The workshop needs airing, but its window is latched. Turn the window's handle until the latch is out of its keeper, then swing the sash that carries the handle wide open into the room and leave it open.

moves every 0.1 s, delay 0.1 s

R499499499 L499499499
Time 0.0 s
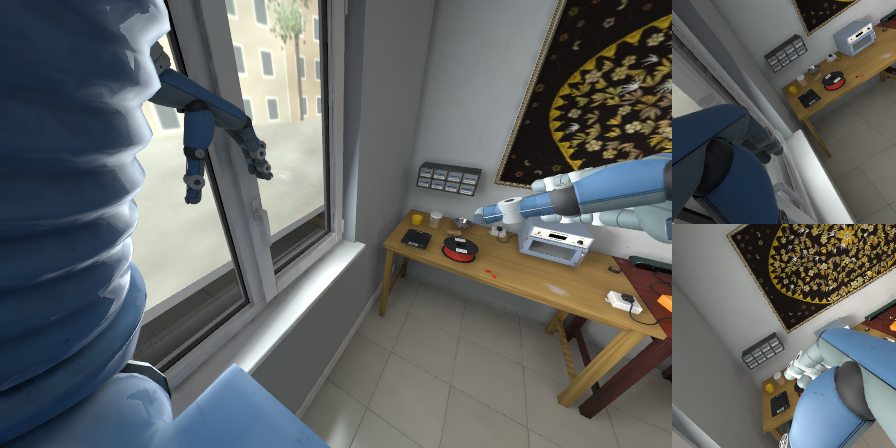C530 R579538340457547577587498550153t526483696i537667699m507668700r478668694e651480197 L443541378500600500446500416154t526517696i537333699m507332700r478331694e492450282

hold
Li502500500m501500500r500517502
Li503500500m502500500r500566490
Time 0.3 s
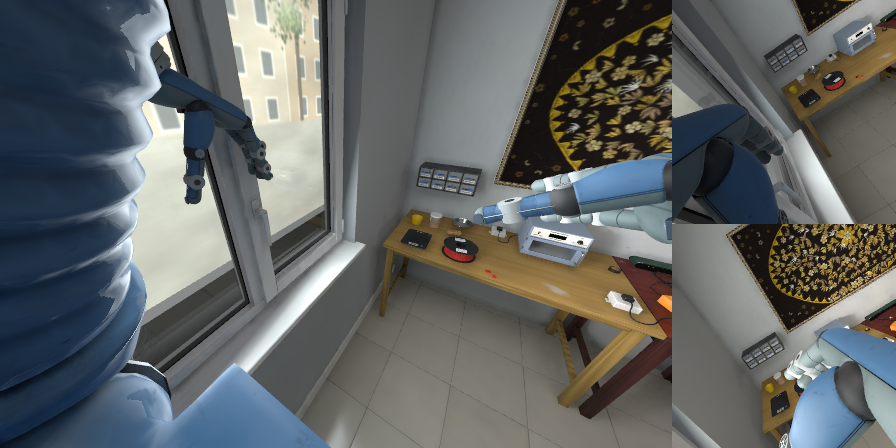C530 R579538340457547577587498550153t526483696i537667699m507668700r478668694e651480197 L443541378500600500446500416154t526517696i537333699m507332700r478332694e492450282

Li504500500m503500500r502592454
R499498498 Li503499500m503500500r504575417
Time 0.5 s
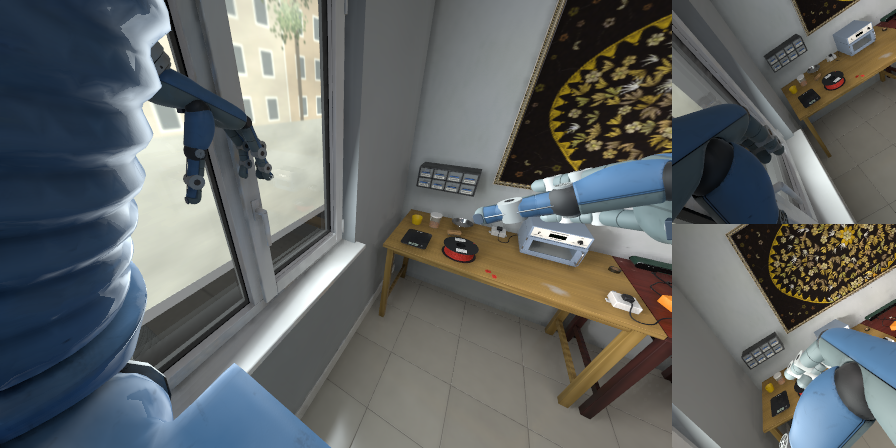C530 R579538340457547577587498550153t526483696i537667699m507668700r478668694e651480197 L443541378500600500446500416154t526517696i540333699m509332700r478383689e492450282

Lr504532429
hold
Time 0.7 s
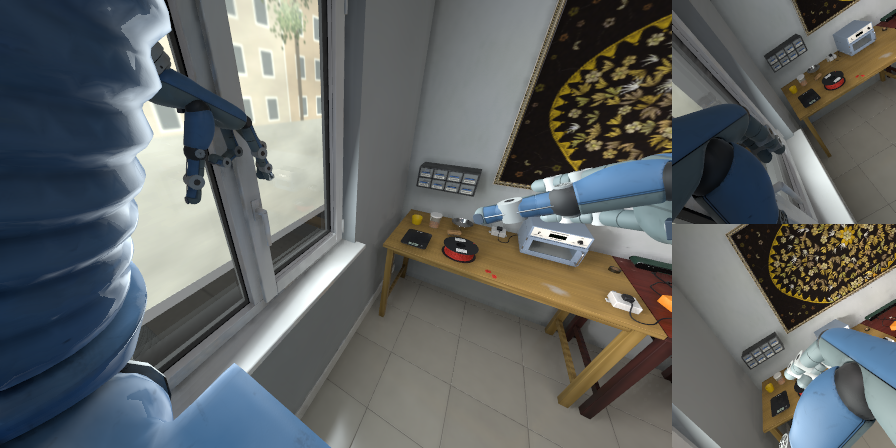C530 R579538340457547577587498550153t526483696i537667699m507668700r478668694e651480197 L443541378500600500446500416154t526517696i542332698m511332700r481435626e492450282

Lr500500491
Lt500499500i500504501m500501500r500500498
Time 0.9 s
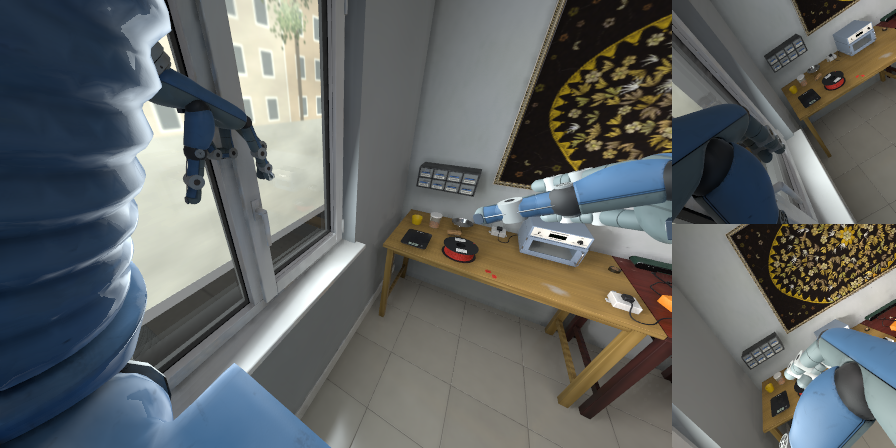C530 R579538340457547577587498550153t526483696i537667699m507668700r478668694e651480197 L443541378500600500446500416154t526518696i542332698m511332700r482435608e492450282

R502499498 L504503500501502499500t500491502i500512501m500509500
R506499497 L513510503503505497500t500485502i500514501m500512500
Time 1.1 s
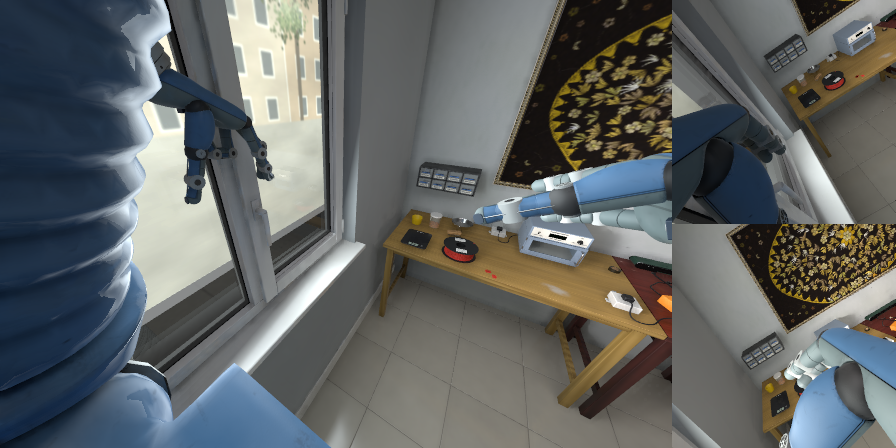C530 R579538340457547577587498550153t526483696i537667699m507668700r478668694e651480197 L443541378500600500446500416154t526517696i542336699m511333700r482435607e492450282

R514499494 L525520508506509494500t500487501i500511500m500512500
R522498491 L536528512510512491500i500511500m500512500
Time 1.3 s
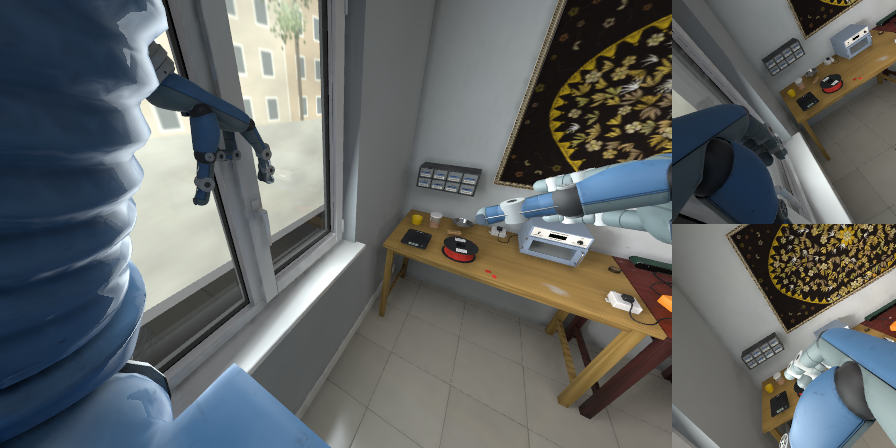C530 R581538339457547577587498550153t526483696i537667699m507668700r478668694e652480196 L446543379502600502443502418137t526507698i542347700m511343700r482435607e492449282

R530498488 L543532517514511490500t500497500i500511500m500512500
R536498486 L545532521518509490500i500511500m500512500
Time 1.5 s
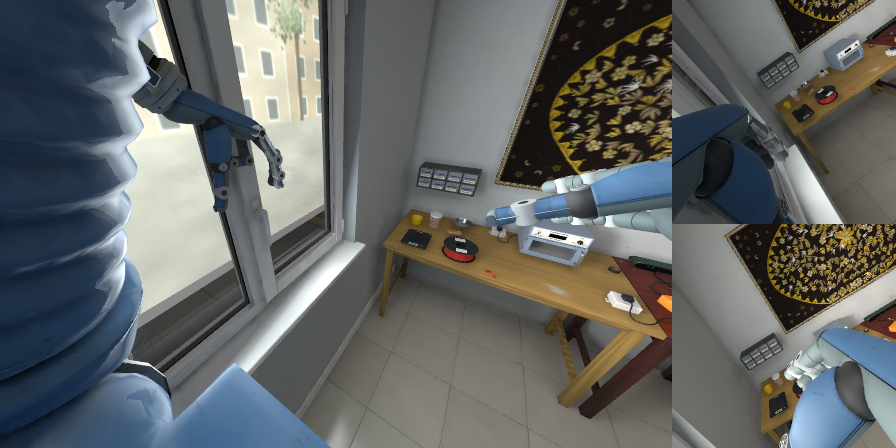C530 R585538338457547577587498550153t526483696i537667699m507668700r478668694e653483193 L452549381507600506437509423123t527501701i542354700m511350700r482435607e489448283

R540498484 L540529525520504493500t500496498i500511500m500512500
R541498484 L532526529521499496500t500490500i500511500m500512500
